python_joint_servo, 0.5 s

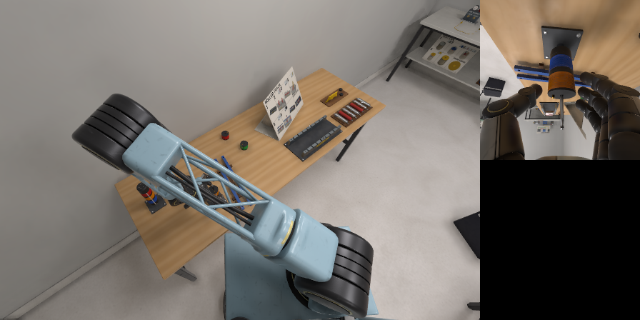R joints -62 63 -10 114 116 -30 -98, 492 303 913, 39 -45 -80, 79 62 4, 68, tips 0 -46 175, 30 45 178, 0 45 178, -30 44 178. Torso joints 755. Base. Camera 11 200 1894, 55 -3 -83, -6 -100 0
arm.servo_j([-1.079, 1.094, -0.172, 1.991, 2.030, -0.524, -1.711])
arm.gripper.move(0.068)
arm.move_thumb(0.000, -0.046, 0.175)
arm.move_index(0.030, 0.045, 0.178)
arm.move_middle(0.000, 0.045, 0.178)
arm.move_ring(-0.030, 0.044, 0.178)
torso.move(0.755)
base.move(0.000, 0.000, 0.000)

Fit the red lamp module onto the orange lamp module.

arm.servo_j([-1.057, 0.939, -0.128, 2.058, 2.088, -0.604, -1.807])
arm.move_thumb(0.000, -0.047, 0.175)
arm.move_middle(0.000, 0.044, 0.178)
arm.move_ring(-0.030, 0.045, 0.178)
torso.move(0.756)
